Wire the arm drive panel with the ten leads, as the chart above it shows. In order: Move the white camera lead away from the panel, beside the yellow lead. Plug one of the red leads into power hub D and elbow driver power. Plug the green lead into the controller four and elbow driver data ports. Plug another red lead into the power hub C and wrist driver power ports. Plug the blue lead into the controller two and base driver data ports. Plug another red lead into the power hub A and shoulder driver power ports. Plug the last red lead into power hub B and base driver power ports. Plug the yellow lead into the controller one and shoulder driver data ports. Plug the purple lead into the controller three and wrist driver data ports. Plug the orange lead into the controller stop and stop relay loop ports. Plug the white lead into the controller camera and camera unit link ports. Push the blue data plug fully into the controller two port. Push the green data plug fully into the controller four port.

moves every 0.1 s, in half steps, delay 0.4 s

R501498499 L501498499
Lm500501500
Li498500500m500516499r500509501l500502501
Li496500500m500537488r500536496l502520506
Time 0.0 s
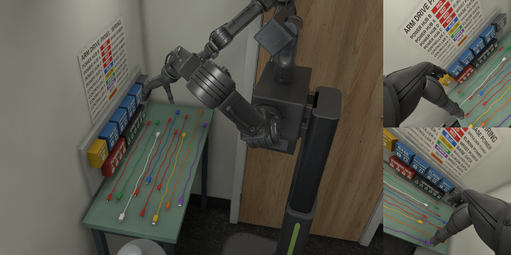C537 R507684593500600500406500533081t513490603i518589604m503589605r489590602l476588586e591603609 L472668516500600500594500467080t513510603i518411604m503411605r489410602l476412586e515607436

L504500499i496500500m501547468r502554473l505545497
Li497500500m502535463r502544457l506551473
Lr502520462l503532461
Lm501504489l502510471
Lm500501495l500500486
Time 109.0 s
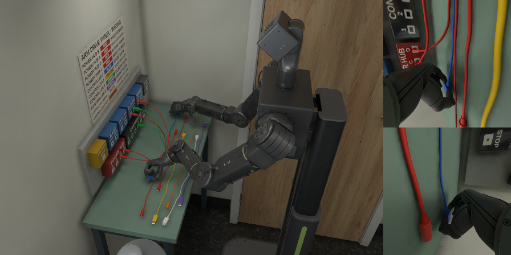C537 R478777658499568573400501499006t514526590i515551591m505537557r492534552l483533547e561733585 L454777526462568438585500448006t513476591i516451591m506463559r492466553l482467548e520724474

R500476492 L501476501i502515490m500500498r500500498l500500498
hold
Rm500501499r499501499l500501499
Lm500499498r500499498l500499499
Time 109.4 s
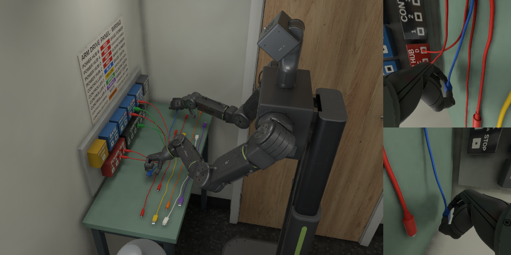C537 R478771656499568573400501499006t514526590i515551591m505537555r492534550l483533545e563733584 L454771527462568438585500448006t513475591i516450592m506463556r492466551l482467546e519724473

hold
hold
R510484493501494501500r500501499l500501499 L507492499499504501500e508506497
R517468486503488503500 L510484499499510501500r499499499l500499499e516514490
R527446476506480503500 L517470497497516503500e521522479
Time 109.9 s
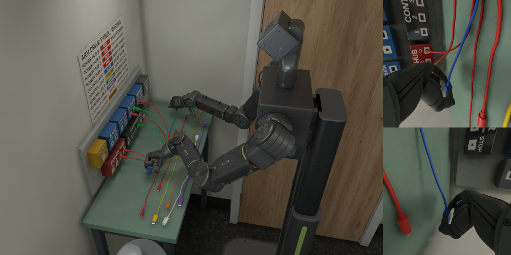C537 R478769656499568573400501499006t514526590i515551591m505538553r491535548l482534543e563734584 L454769527462568438585500448006t513475591i516450592m506462553r492465548l482466544e519723473

R537428466507472501500t501508496i501493497 L523460494496522507500e521524467
R548408457508464503500t501510495i502491496r500501500 L528448494494526508500e521524456
R555392448508456503500t501512494i502490495e609492546 L534440491493532510500e517522449
R558384436508452503500t501513493i502488494 L537434494490536510500e513518445
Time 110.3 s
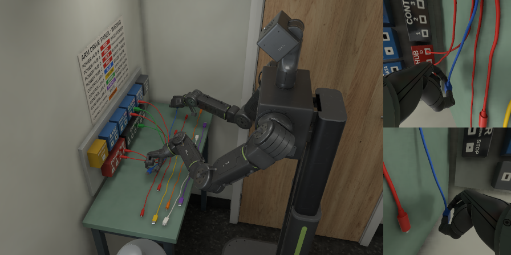C537 R479767655496567574400500495006t514526590i515551591m505538553r491535547l482535542e565734584 L455768527460568438584500446006t513475591i516450592m506462553r492465547l482465543e520724473

R551388424510450501500t502515493i502487493 L540430491490538510500e515518445
R522420401508454503500t502516491i503485491 L540430491490538510500e520518449
R491456381506460503500 L540430491492538511500e524518453
R466484367506466503500t503517490i503484491 L538430493492538511500e524516456
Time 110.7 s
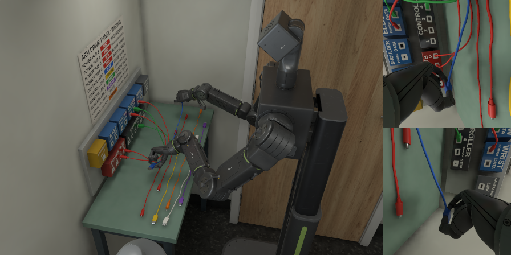C537 R486752649481564575403499477006t514526590i515551591m505538553r492536547l482535542e579735589 L459760527449564443575501434006t513475591i516450592m506462553r491464547l482465543e523728466

R453498360504468501500t502517491 L531430491492538511500e513508456
R449504359503470503500 L507432487490536513500e499498456
R447506360503470503500 L479436482490534516500e490492456
R447506360503470503500 L446440477492534517500e476482453
